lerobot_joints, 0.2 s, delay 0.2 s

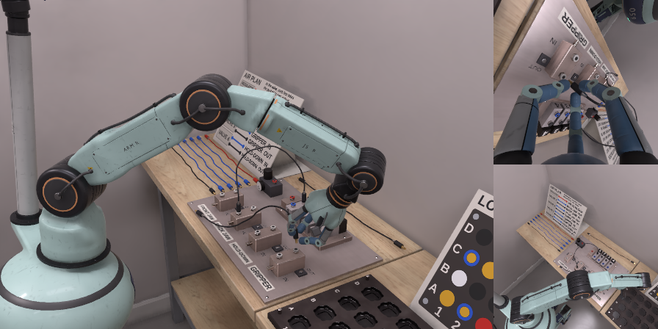R joints 45 46 66 20 96 -143, 381 -306 106, -19 56 -81, 3 83 56, 16, tips 0 -19 146, 12 7 148, -13 7 148. Torso joints 255. Camera -279 -1015 755, 53 73 -44, 81 -59 -2
{"j1.pos": 45.1, "j2.pos": 45.8, "j3.pos": 66.3, "j4.pos": 20.4, "j5.pos": 95.5, "j6.pos": -142.8, "grip.pos": 11, "thumb_x.pos": 0.0, "thumb_y.pos": -19.0, "thumb_z.pos": 146.4, "index_x.pos": 12.4, "index_y.pos": 7.2, "index_z.pos": 148.1, "middle_x.pos": -12.5, "middle_y.pos": 6.7, "middle_z.pos": 148.3, "t1.pos": 255.0}

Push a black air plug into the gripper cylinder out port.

{"j1.pos": 44.8, "j2.pos": 46.8, "j3.pos": 65.8, "j4.pos": 20.6, "j5.pos": 94.8, "j6.pos": -142.7, "grip.pos": 0, "thumb_x.pos": 0.0, "thumb_y.pos": -18.7, "thumb_z.pos": 146.7, "index_x.pos": 8.6, "index_y.pos": 6.8, "index_z.pos": 146.8, "middle_x.pos": -8.3, "middle_y.pos": 6.5, "middle_z.pos": 146.9, "t1.pos": 255.0}
